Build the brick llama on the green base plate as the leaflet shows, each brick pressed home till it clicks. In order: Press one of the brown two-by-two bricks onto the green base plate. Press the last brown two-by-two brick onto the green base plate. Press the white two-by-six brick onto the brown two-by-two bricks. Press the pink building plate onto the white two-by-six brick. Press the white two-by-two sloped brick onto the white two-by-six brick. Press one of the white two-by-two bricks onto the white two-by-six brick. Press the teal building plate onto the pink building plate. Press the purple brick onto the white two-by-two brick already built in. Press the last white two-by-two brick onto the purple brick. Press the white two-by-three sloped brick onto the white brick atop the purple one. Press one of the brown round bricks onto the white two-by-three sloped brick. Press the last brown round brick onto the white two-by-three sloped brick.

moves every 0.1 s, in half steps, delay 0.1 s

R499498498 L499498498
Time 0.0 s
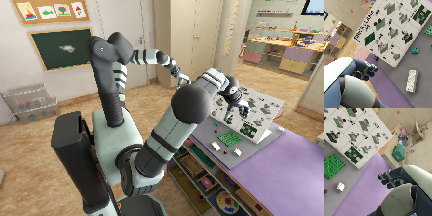C532 R579599388500600500591500542080t513490603i518589604m503589605r489590602e515541321 L533606475500600500409500458080t513510603i518411604m503411605r489410602e442552467

R499494498 L499492498
R498480496e501484502 L498480496e504482500
R496462497e501466502 L498462496e503464501
R496450497e502456504 L496450497e504454498
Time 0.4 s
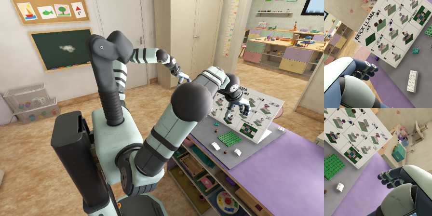C532 R579596388500600500591500542080t513490603i518589604m503589605r489590602e515540321 L533603475500600500409500458080t513510603i518411604m503411605r489410602e442551467

R496450497e502458504 L496448497e503454496
R499454498e502460504 L499452498e504458498
R499458498e502462504 L499458498e504460500
R499466498e504462503 L499466498e505462502
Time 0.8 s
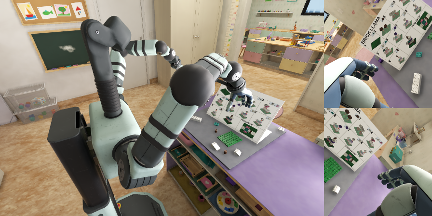C532 R579586388500600500591500542080t513490603i518589604m503589605r489590602e515530321 L533593475500600500409500458080t513510603i518411604m503411605r489410602e442541467

R499480498e507470501 L499480498e504472505
hold
hold
hold
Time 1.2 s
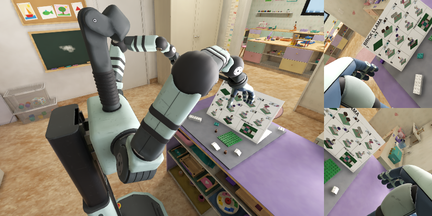C532 R579582388500600500591500542080t513490603i518589604m503589605r489590602e515524321 L533589475500600500409500458080t513510603i518411604m503411605r489410602e443535467

hold
hold
B500502500
L498498496 B501506500
B503511500
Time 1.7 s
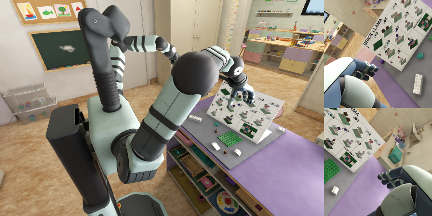C532 R579582388500600500591500542080t513490603i518589604m503589605r489590602e515524321 L533589475500600500409500458080t513510603i518411604m503411605r489410602e442535468

B504516499
B505521499
B506526499
B507531499
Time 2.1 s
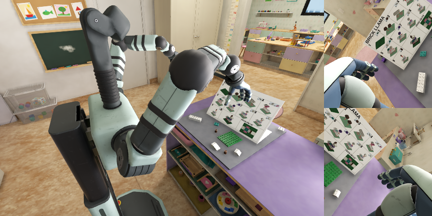C532 R578582394500600500591500542080t513490603i518589604m503589605r489590602e514524328 L532589481500600500409500458080t513510603i518411604m503411605r489410602e441535474

B508536499
B509540499
B510544499
B511548499
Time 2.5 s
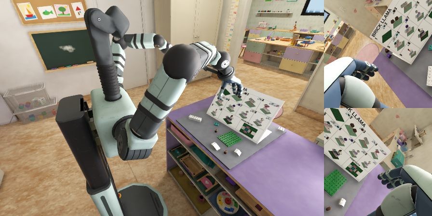C532 R575582409500600500591500542080t513490603i518589604m503589605r489590602e511524343 L529589496500600500409500458080t513510603i518411604m503411605r489410602e438535489

B512551498
B512555498
B513558498
R496498500 B513560499
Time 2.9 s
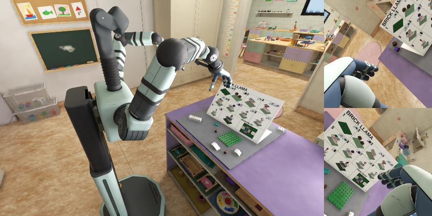C532 R570582431500600500591500541080t513490603i518589604m503589605r489590602e506524365 L525589518500600500409500459080t513510603i518411604m503411605r489410602e434535511

B514563498
B515564498
B515566498
B515566498
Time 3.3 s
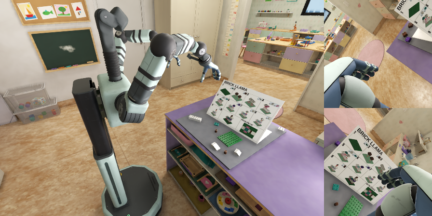C532 R564582457500600500591500541080t513490603i518589604m503589605r489590602e500524391 L520589544500600500409500459080t513510603i518411604m503411605r489410602e429535539

B515567498
B516568498
B516568498
B515568498
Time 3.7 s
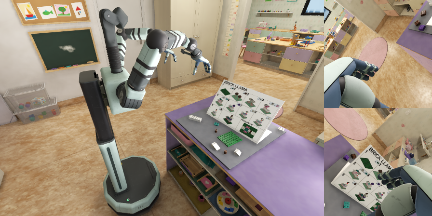C532 R558582489500600500592500540080t513490603i518589604m503589605r489590602e492524427 L514589577500600500408500460080t513510603i518411604m503411605r489410602e423535575

B514566498
B515565498
B514562498
B514561498
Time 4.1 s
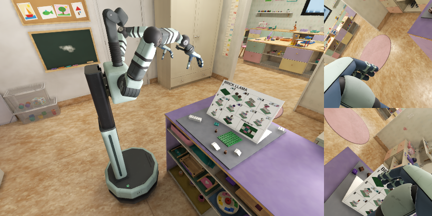C532 R553582514500600499592500539080t513490603i518589604m503589605r489590602e488524448 L510590602500600500408500460080t513510603i518411604m503411605r489410602e419535597

B513557498
B513555498
B512552499
B511549499
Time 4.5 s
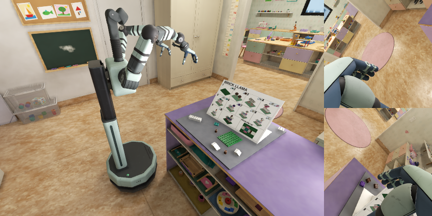C532 R549582539500600500592500539080t513490603i518589604m503589605r489590602e483524474 L506589627500600500408500461080t513510603i518411604m503411605r489410602e415535622

B510545499
B509540498
B508536499
B507532499
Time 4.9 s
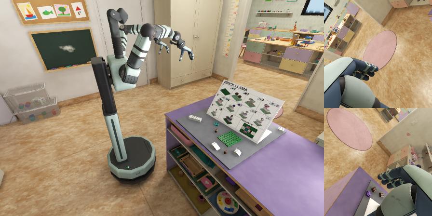C532 R545582559500600499592500539080t513490603i518589604m503589605r489590602e479524493 L503590647500600500408500461080t513510603i518411604m503411605r489410602e412535642

B506526499
B505521499
B504517500
B503512500
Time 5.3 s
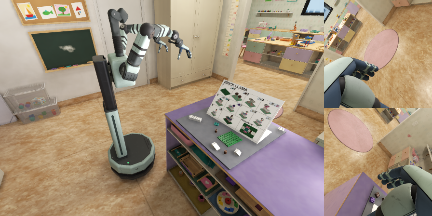C532 R543582570500600500592500538080t513490603i518589604m503589605r489590602e477524505 L501589658500600500408500462080t513510603i518411604m503411605r489410602e410535654

B501507500
hold
hold
hold
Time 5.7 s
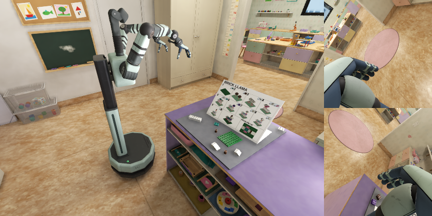C532 R543582574500600500592500538080t513490603i518589604m503589605r489590602e476524508 L500590662500600500408500462080t513510603i518411604m503411605r489410602e409535657

hold
hold
hold
hold
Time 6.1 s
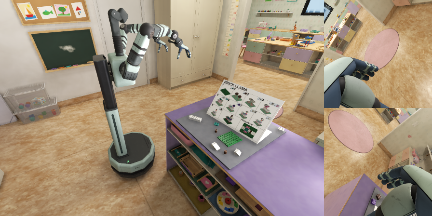C532 R543582573500600500592500538080t513490603i518589604m503589605r489590602e476524508 L501589661500600500408500462080t513510603i518411604m503411605r489410602e410535657

hold
hold
B501500500
B506501499
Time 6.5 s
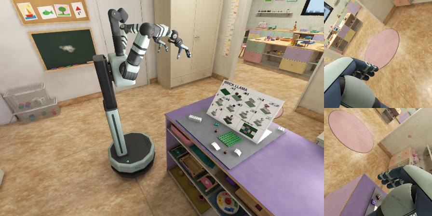C532 R543582573500600500592500538080t513490603i518589604m503589605r489590602e476524508 L500589661500600500408500462080t513510603i518411604m503411605r489410602e409535657

B514503497
B523505495
B530506493
B537508492
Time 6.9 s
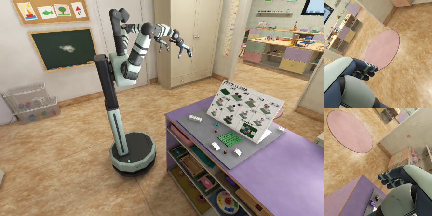C532 R548582575500600500593500537080t513490603i518589604m503589605r489590602e484524513 L507589664500600500407500463080t513510603i518411604m503411605r489410602e419535662

B542509491
B547510489
B551510488
B553510488
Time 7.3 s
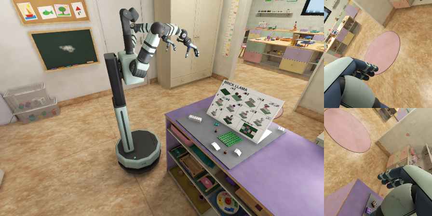C532 R563582581500600500594500535080t513490603i518589604m503589605r489590602e495524519 L524589671500600500406500465080t513510603i518411604m503411605r489410602e433535670

B554511489
B554511488
B553511488
B551510489
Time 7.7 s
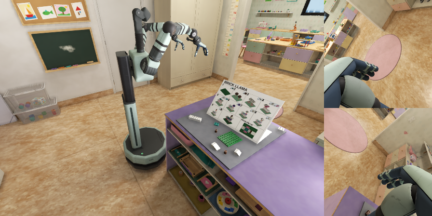C532 R584582589500600500595500532080t513490603i518589604m503589605r489590602e513524529 L549590680500600500405500468080t513510603i518411604m503411605r489410602e457535682

B547509490
B541508491
B536508492
B531506493
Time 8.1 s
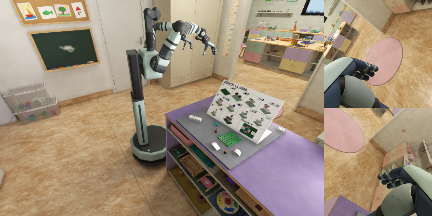C532 R603583595500600500596501529080t513490603i518589604m503589605r489590602e530524537 L570590687500600500404500471080t513510603i518411604m503411605r489410602e478535692

B522504495
B515503497
hold
hold
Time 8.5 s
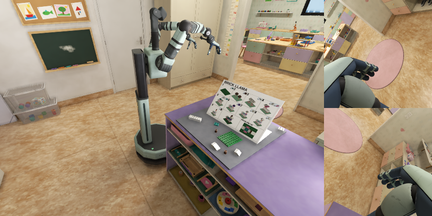C532 R612582598500600500596500527080t513490603i518589604m503589605r489590602e538524541 L581590690500600500404500473080t513510603i518411604m503411605r489410602e489535697

hold
hold
hold
hold
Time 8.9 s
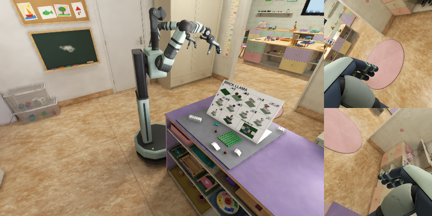C532 R611582597500600500596500527080t513490603i518589604m503589605r489590602e538524541 L580589690500600500404500473080t513510603i518411604m503411605r489410602e490535697

hold
hold
hold
R496498497 L496498497 B502500500
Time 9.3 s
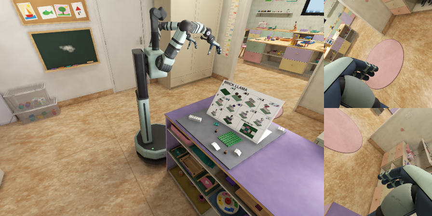C532 R612582597500600500596500527080t513490603i518589604m503589605r489590602e539524541 L581590690500600500404500473080t513510603i518411604m503411605r489410602e490535697

B508502500
B518505500
B529509500
B538511501
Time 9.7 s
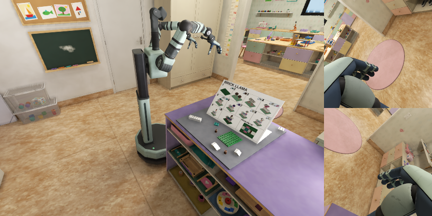C532 R614582598500600500596500527080t513490603i518589604m503589605r489590602e542524543 L583589691500600500404501473080t513510603i518411604m503411605r489410602e494535699

B544513501
B548514501
B549514500
B547513500
